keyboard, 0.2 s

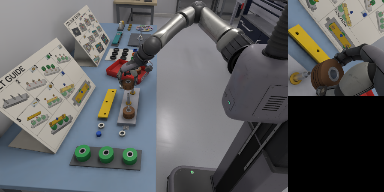R -58 468 650, 0 100 0, -99 0 11, 44, tips 13 10 105, 20 67 106, 5 67 105, -8 34 50. Base. Camera 1396, 2 64 77, 100 -3 0

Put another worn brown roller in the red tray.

> d1 r1 w43 e4 x15 ring 0 0 -1
